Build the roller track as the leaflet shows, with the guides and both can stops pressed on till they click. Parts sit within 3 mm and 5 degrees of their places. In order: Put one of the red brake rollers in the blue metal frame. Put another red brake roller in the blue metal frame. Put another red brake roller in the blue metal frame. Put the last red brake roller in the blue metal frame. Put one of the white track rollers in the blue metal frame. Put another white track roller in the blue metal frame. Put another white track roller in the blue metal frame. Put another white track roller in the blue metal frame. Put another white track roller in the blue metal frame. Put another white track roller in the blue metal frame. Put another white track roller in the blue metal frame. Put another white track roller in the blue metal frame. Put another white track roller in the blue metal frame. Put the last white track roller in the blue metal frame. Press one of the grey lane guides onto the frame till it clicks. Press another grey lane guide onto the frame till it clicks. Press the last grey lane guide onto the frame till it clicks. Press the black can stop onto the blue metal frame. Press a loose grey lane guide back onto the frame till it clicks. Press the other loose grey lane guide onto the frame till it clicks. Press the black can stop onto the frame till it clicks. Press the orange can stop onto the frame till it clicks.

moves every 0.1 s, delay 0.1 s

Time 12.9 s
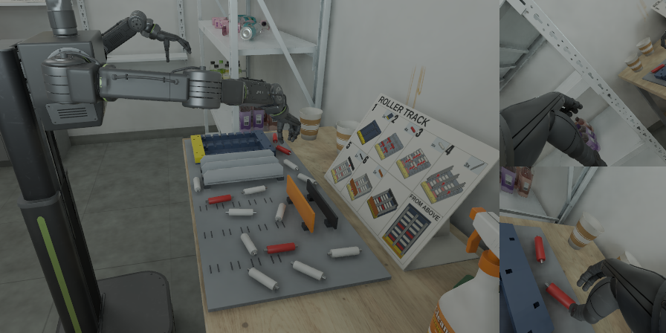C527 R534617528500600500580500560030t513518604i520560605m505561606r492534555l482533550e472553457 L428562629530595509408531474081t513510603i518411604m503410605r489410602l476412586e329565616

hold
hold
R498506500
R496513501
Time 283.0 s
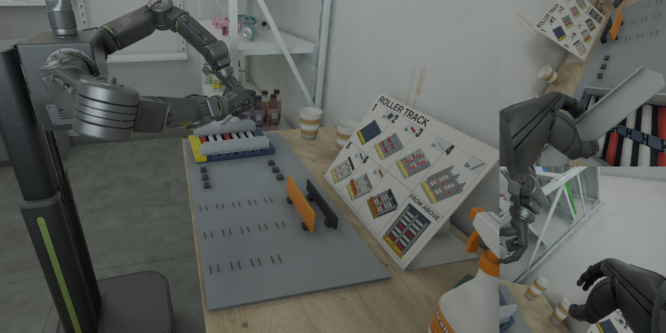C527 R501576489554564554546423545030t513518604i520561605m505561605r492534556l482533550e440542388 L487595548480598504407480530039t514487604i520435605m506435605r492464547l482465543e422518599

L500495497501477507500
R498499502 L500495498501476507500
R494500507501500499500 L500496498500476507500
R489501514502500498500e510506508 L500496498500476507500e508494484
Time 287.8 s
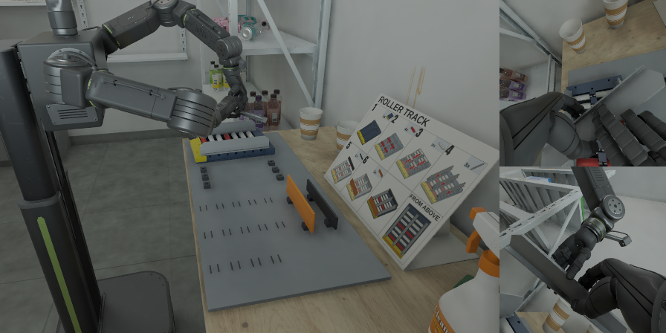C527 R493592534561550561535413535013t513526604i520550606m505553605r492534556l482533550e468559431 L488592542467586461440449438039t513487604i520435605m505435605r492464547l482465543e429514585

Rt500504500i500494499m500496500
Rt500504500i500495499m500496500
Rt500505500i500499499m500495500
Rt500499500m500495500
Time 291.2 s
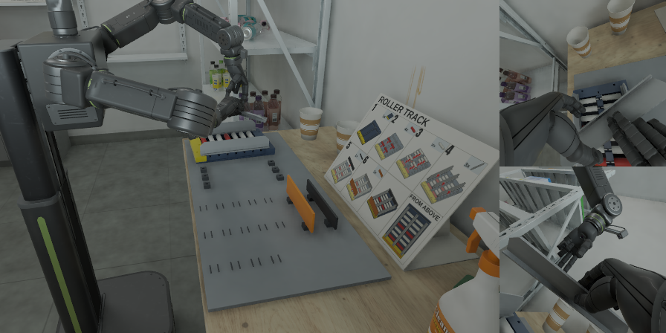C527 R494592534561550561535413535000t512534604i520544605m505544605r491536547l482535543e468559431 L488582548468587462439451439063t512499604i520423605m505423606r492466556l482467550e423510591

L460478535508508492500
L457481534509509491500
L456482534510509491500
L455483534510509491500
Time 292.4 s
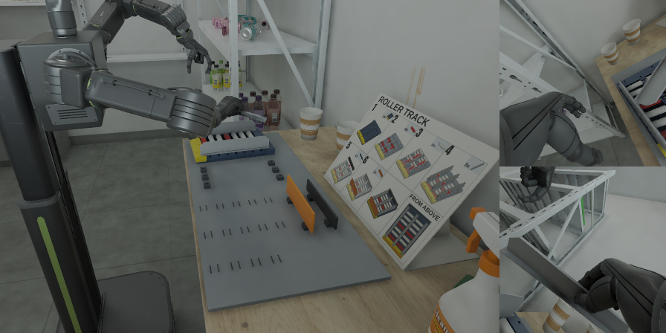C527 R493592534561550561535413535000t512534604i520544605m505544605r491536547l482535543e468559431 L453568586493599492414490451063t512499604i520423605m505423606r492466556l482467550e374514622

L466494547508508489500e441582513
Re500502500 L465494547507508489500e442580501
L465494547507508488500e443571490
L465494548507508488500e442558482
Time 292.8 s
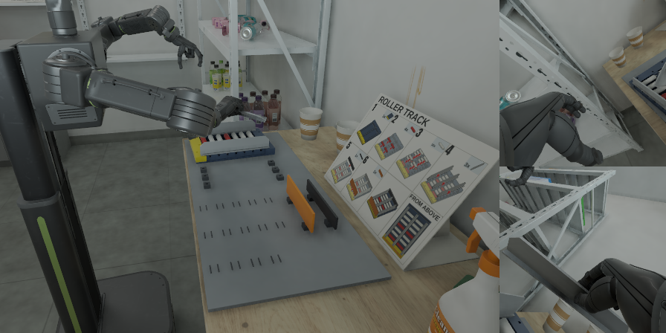C527 R493592534561550561535413535000t512534604i520544605m505544605r491536547l482535543e468559431 L442566603508600500408507461063t512499604i520423605m505423606r492466556l482467550e350546627

L464494548507507488500e441545476
Rt506534479 L465494546507507488500e446532473
L467494542506507489500e454525473
L473494535505505491500
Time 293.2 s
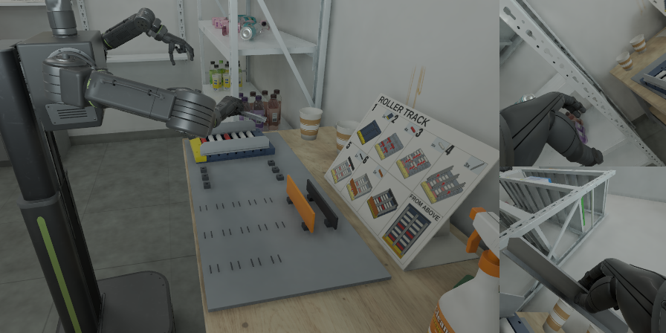C527 R493592534561550561535413535000t512534604i520544605m505544605r491536547l482535543e468559431 L433564617520598505407521469063t512499604i520423605m505423606r492466556l482467550e336558621

L479495526503504493500
L487497516
L493498508501501498500
L497499502
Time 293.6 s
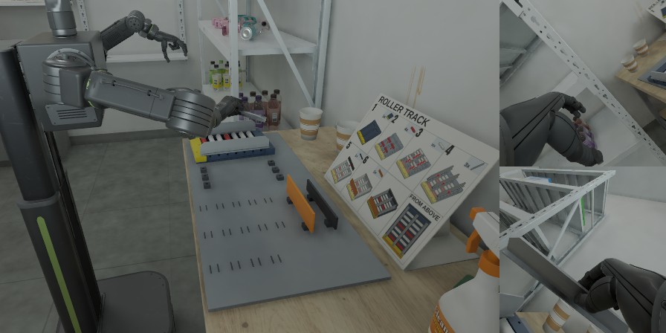C527 R493592534561550561535413535000t512534604i520544605m505544604r491536547l482535543e468559431 L426563627529595507408530475063t512499604i520423605m505423606r492466556l482467550e326564615

hold
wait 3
L500499498
L500499497
hold
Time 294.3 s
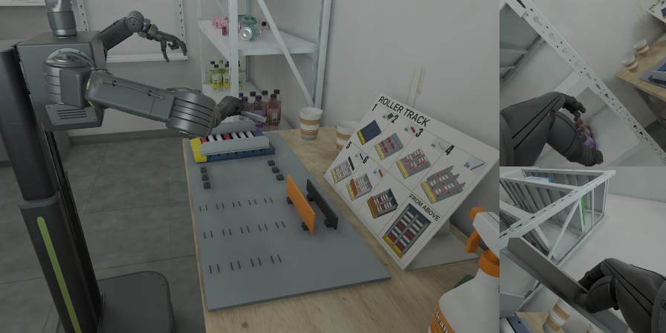C527 R493592534562550561535413535000t512534604i520544605m505544604r491536547l482535543e468559431 L426563627529595508408530475063t512499604i520423605m505423606r492466556l482467550e326564615

hold
hold
L499499498
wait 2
R499498499495499505500
R497497500490498510500
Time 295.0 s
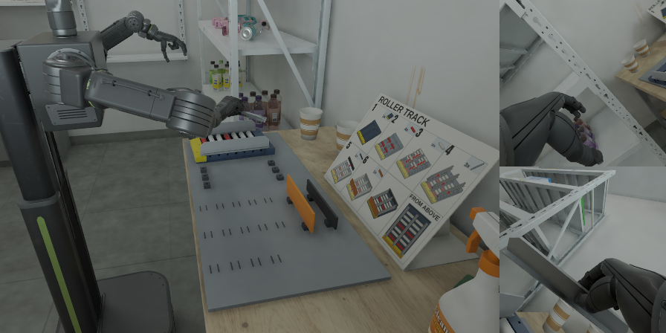C527 R493592534561550561536413535000t512534604i520544605m505544604r491536547l482535543e468559431 L426563627529595508408530475063t512499604i520423605m505423606r492466556l482467550e326564615

R496497501486497514500e503471499
R495496501484496515500e504464501 Le501501500
R495496501483496515500e504461503
R495496501483496516500e502459507
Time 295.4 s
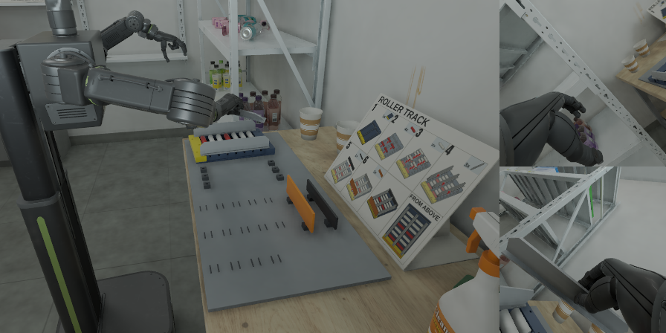C527 R492592535553564555545423546000t512534604i520544605m505544604r491536547l482535543e469552431 L426563627529595508408530475063t512499604i520423605m505423606r492466556l482467550e326563615

R496496502483496516500
R496497502482496516500
R495497502482496515500
R495497501482496515500
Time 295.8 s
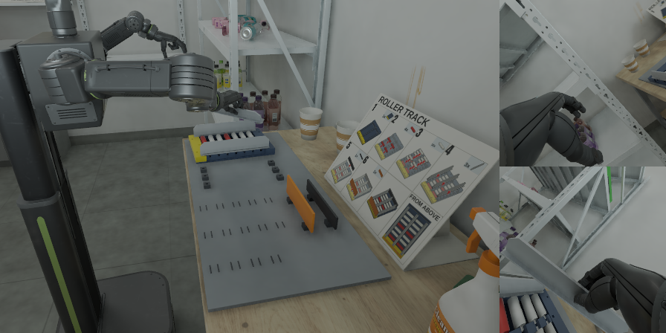C527 R491592535538582543554443562000t512534604i520544605m505544604r491536547l482535543e470539433 L426563627529595508408530475063t512499604i520423605m505423606r492466556l482467550e326564615

R495497501482496515500
R496496501481496515500
R496496502481496515500
R496497502481496514500e483448539
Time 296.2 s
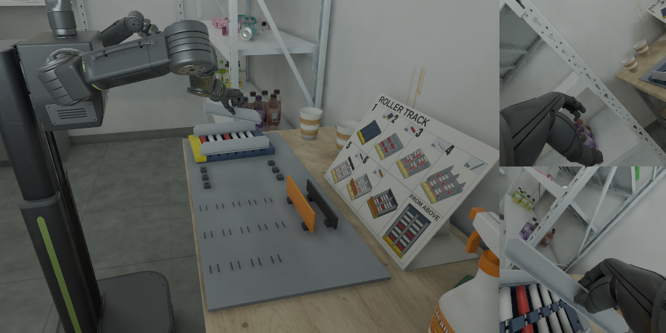C527 R489592536521594527558466574000t512534604i520544605m505544604r491536547l482535543e468524440 L426563627529595508408530475063t512499604i520423605m505423606r492466556l482467550e326564615

R496497502481497514500e481454542
R497497503482496513500e481463541
R498497505488491509500e490483526
R499499507494484505500e502504508
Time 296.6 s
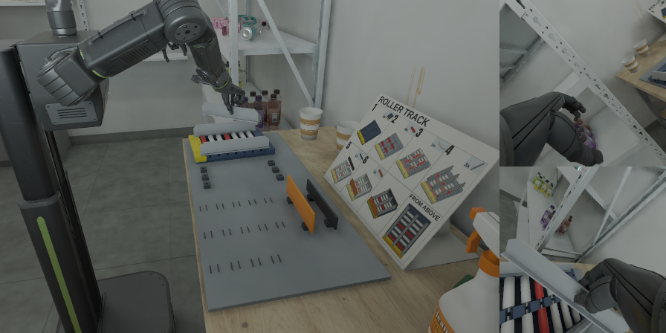C527 R487592536505600506558492581000t512534604i520544605m505544604r491536547l482535543e463509452 L426563627529595508408530475063t512499604i520423605m505423606r492466556l482467550e326564615

R499501507499480502500e512523492
R500502506501477501500e517534484
R501503505502476500500e518540483
R501504506502476500500
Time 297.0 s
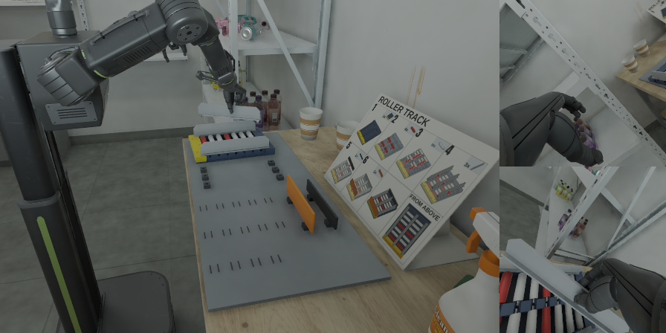C527 R487593539500600502539499592000t512534604i520544605m505544604r491536547l482535543e466516451 L426563627529595508408530475063t512499604i520423605m505423606r492466556l482467550e326564615

R500505505502476500500
R500506505502476501500
R500506504502476501500
R500507504502476501500
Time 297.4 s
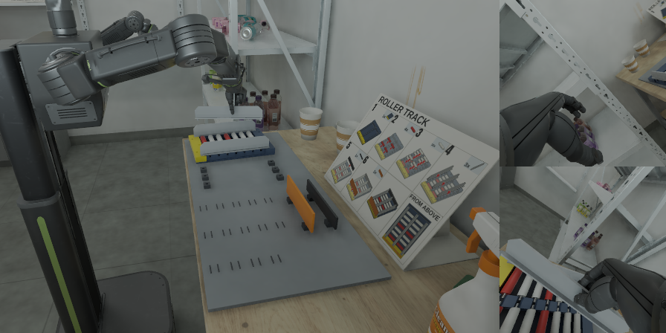C527 R488594541499600503516498599000t512534604i520544605m505544604r491536547l482535543e470526448 L426563627530595508408530475063t512499604i520423605m505423606r492466556l482467550e326564615

R501507503502476501500
R500509502502477501500
R499514502502481501500
R499521502502486500500e501525509
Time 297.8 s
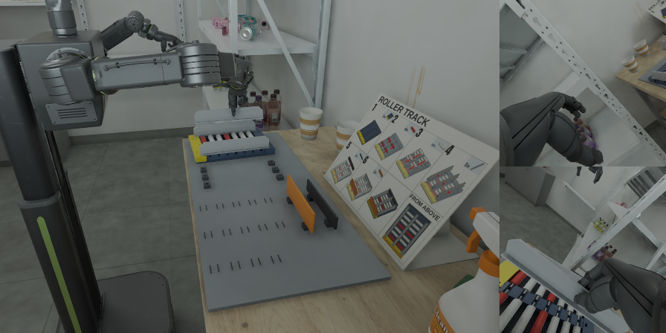C527 R488597543496600504487496599000t512534604i520544605m505544604r491536547l482535543e472541450 L426563627529595508408530475063t512499604i520423605m505423606r492466556l482467550e326564615

R499529501501491500500e500521509
R500533500
R500530499t506533480
R499524499
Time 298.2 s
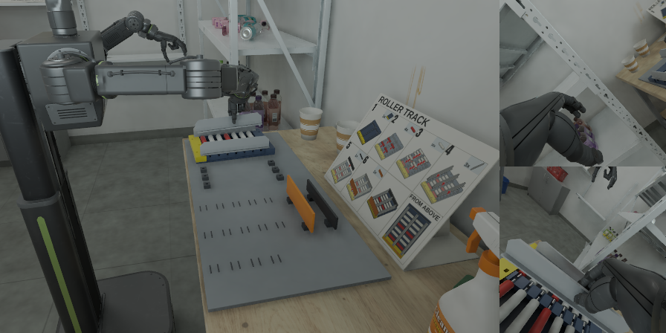C527 R488605543495600504477495597000t512534604i520544605m505544604r491536547l482535543e472546452 L426563627529595508408530475063t512499604i520423605m505423606r492466556l482467550e326564615

R499515499
hold
hold
hold
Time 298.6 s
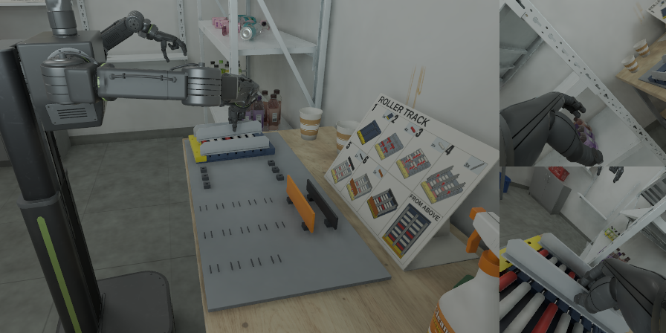C527 R488611543495600504477495597000t512534604i520544605m505544604r491536547l482535543e472550453 L426563627529595508408530475063t512499604i520423605m505423606r492466556l482467550e326564615

hold
R499499498
hold
R499501498501501501500
R500504498501501503500
R500506498501501504500
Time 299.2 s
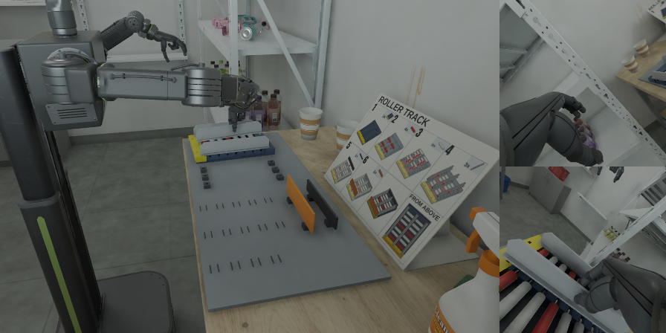C527 R488612543495600505477494597000t512534604i520544605m505544604r491536547l482535543e472551453 L426563627529595508408530475063t512499604i520423605m505423606r492466556l482467550e326564615

R500506498
R500505498501500502500
R499504498
R499503499
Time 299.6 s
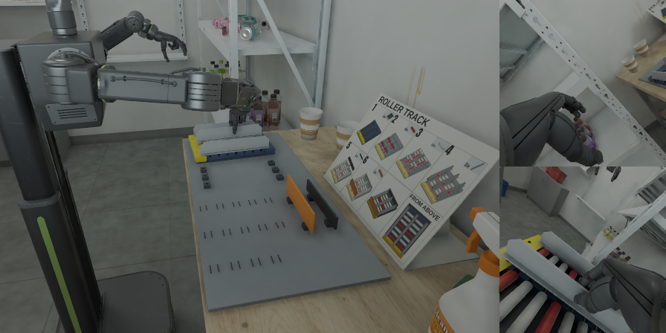C527 R488614543492600505478493597000t512534604i520544605m505544604r491536547l482535543e472553453 L426563627529595508408530475063t512499604i520423605m505423606r492466556l482467550e326564615

R499504499
R499504499
R499504498
R499503498
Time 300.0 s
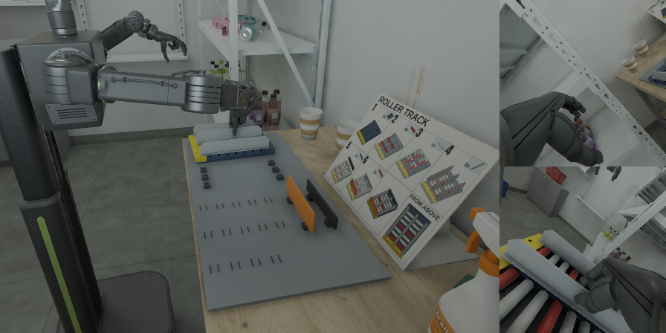C527 R488615543491599506478492597000t512534604i520544605m505544604r491536547l482535543e472554453 L426563627529595508408530475063t512499604i520423605m505423606r492466556l482467550e326564615

hold
hold
hold
hold
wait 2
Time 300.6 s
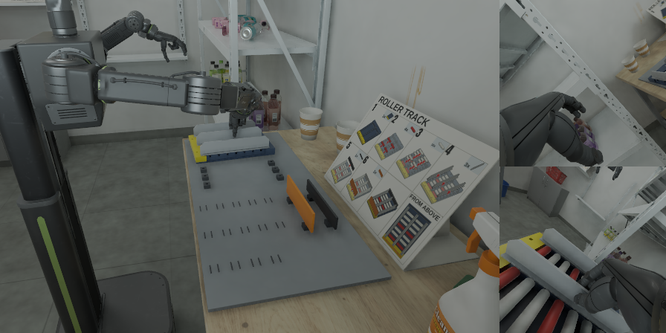C527 R488616543491599506478492597000t512534604i520544605m505544604r491536547l482535543e472555453 L426563627529595508408530475063t512499604i520423605m505423606r492466556l482467550e326564615

R500499498
hold
hold
R499499498
hold
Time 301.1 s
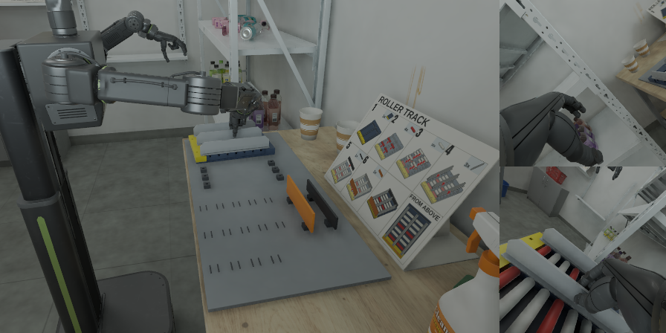C527 R488616543491599506478492597000t512534604i520544605m505544604r491536547l482535543e472555453 L426563627529595508408530475063t512499604i520423605m505423606r492466556l482467550e326564615

hold
R499502499
R499505499
R499506498
